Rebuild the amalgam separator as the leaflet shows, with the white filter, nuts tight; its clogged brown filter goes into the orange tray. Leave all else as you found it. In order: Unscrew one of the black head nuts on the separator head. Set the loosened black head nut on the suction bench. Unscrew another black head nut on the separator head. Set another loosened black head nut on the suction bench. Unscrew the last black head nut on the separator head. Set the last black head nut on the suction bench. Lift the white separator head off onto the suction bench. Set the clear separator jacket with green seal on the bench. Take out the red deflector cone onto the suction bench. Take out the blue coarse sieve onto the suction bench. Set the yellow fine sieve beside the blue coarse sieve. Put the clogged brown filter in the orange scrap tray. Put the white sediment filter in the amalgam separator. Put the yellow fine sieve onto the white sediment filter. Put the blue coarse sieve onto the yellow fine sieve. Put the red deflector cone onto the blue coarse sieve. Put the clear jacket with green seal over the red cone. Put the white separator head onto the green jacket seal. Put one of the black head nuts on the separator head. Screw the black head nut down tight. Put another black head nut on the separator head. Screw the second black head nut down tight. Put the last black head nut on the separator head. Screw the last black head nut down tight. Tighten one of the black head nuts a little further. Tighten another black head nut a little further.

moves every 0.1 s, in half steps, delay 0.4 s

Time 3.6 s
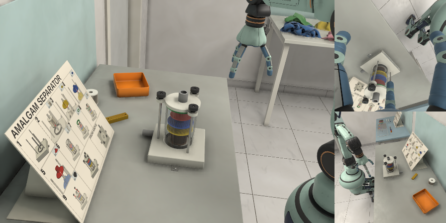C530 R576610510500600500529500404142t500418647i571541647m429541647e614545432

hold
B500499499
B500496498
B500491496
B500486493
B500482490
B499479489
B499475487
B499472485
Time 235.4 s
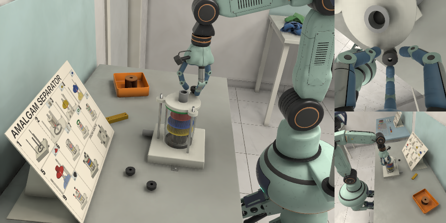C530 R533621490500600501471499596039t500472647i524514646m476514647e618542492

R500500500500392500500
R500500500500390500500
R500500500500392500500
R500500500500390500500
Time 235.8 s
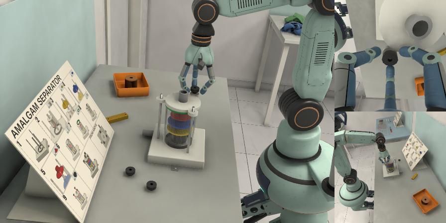C530 R533621490500600500410500543039t500472647i524514646m476514647e618542492

R500500500500392500500
R500500500500392500500
R500500500500392500500
R500500500500390500500
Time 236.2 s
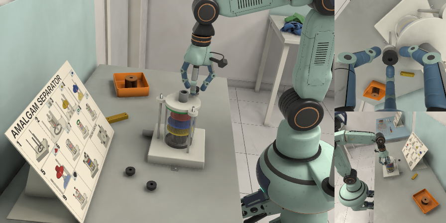C530 R533621490500600500408500462039t500472647i524514646m476514647e618542492

R500500500500390500500
R500500500500390500500
R500500500500390500500
R500500500502390501500
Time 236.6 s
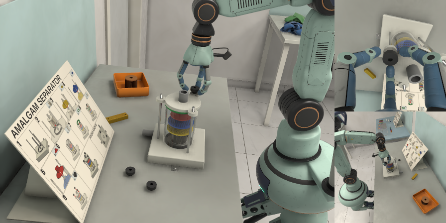C530 R533621490500600499466499406039t500472647i524513646m476514647e618542492

R500500500502390501500
R500500500500390500500
R500500500500390500500t500501500m501499500
R500500500500422500500t500505500i496498500m504497500
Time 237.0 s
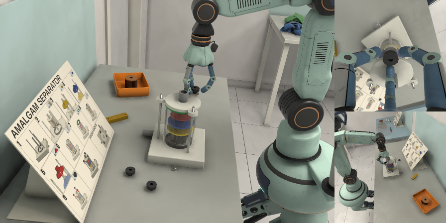C530 R533621490500600500547499412039t500472647i524513646m476514647e618542492

R501500498500464500500
R500500500500492500500t500505500m505498500
Rt500505500i496498500m505498500
Rt500505500i496498500m505498500
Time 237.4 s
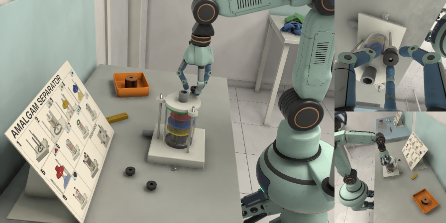C530 R533621490500600500596500473039t500473647i524513646m476514647e618542492

Rt500505500m501499500
Rt500502499i498499499m503498498
R500500500500528500500t500507496i491495495m511493494
R500502500500574500500t500513493i483490491m519489490
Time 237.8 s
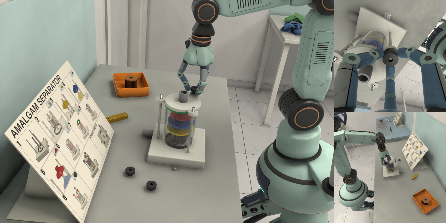C530 R533621490500600500598500481028t500479647i519511646m481511647e618542492

R500500500500602500500t500514493i483491491m518488490
R500500500500610500500i482491491m518488490
R500500500500610500500t500515493i481490490m519487489
R500498500500608500500
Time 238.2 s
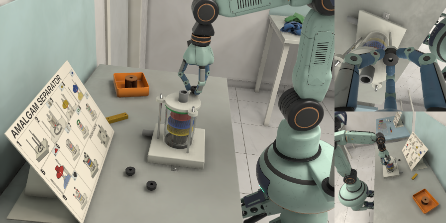C530 R533621490500600500594500465025t500481646i518510646m482511646e618542492

R500498500500610500500m518487489
R500500500500610500500
R500500500500608500500
R500498500500608500500
